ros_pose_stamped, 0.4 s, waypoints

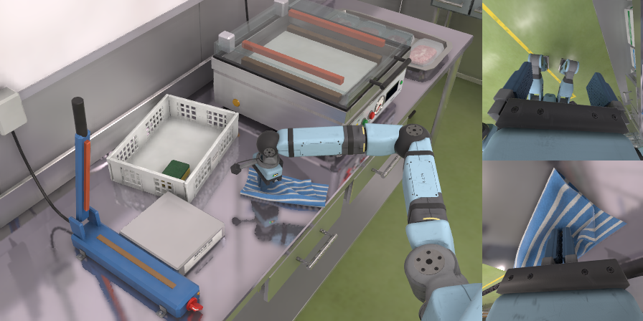R 343 -802 869, 2 -7 -100, 33 -94 7, 6. L 575 -14 1031, 0 0 -100, 0 -100 0, 94. Camera 609 420 2071, -11 -74 -66, -99 15 1
right_pose: {position: {x: 0.3427, y: -0.8023, z: 0.8694}, orientation: {x: 0.985, y: 0.170, z: 0.006, w: 0.036}}
right_gripper: {position: 0.0056}
left_pose: {position: {x: 0.5753, y: -0.0141, z: 1.0306}, orientation: {x: -1.000, y: 0.000, z: 0.000, w: 0.000}}
left_gripper: {position: 0.0940}

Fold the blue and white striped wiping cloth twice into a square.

right_pose: {position: {x: 0.3425, y: -0.8021, z: 0.8679}, orientation: {x: 0.985, y: 0.166, z: 0.006, w: 0.036}}
right_gripper: {position: 0.0078}
left_pose: {position: {x: 0.5753, y: -0.0140, z: 1.0307}, orientation: {x: -1.000, y: 0.000, z: 0.000, w: 0.000}}
